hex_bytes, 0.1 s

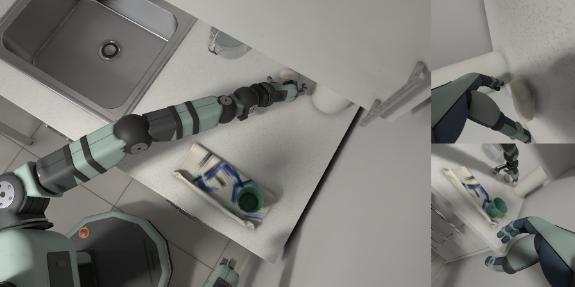R 8 912 -75, 0 100 0, 56 0 83, 37, tips 12 15 105, 20 64 105, 5 64 106, -8 34 55. L 205 1008 446, 23 61 76, -96 0 29, 81, tips 12 10 103, 20 -89 104, 5 -89 105, -8 -34 55. Camera 1963, 0 97 26, 100 0 0

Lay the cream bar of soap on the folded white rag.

8008008008008008008BD800800800800800800800800800800800800819801834800800800000800800800800800800800800800800800800
